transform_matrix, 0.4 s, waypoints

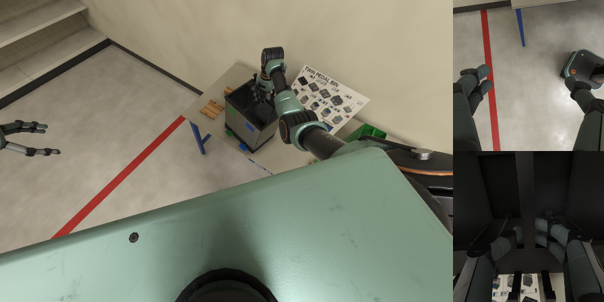R 625 -350 289, 2 -1 -100, 91 41 1, 10, tips 0 -13 146, 12 14 146, -12 14 146. L 522 508 454, 28 -45 -85, -88 -46 -4, 102, tips 0 60 146, 12 -59 147, -12 -59 147. Base. Camera 113 -15 909, 40 -12 -91, -27 -96 0
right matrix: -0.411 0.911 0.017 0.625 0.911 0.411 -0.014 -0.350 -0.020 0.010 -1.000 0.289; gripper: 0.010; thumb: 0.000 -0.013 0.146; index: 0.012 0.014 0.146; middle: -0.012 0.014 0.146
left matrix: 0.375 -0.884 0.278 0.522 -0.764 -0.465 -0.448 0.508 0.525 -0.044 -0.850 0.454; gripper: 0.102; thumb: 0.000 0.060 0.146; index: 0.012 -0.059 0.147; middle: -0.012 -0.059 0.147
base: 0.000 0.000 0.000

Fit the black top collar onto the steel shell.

right matrix: -0.411 0.912 0.017 0.625 0.912 0.411 -0.015 -0.350 -0.021 0.010 -1.000 0.285; gripper: 0.000; thumb: 0.000 0.009 0.135; index: 0.012 -0.004 0.138; middle: -0.012 -0.004 0.138
left matrix: 0.375 -0.884 0.278 0.522 -0.764 -0.465 -0.448 0.508 0.525 -0.044 -0.850 0.455; index: 0.012 -0.060 0.147; middle: -0.012 -0.060 0.147
base: 0.000 0.001 0.000
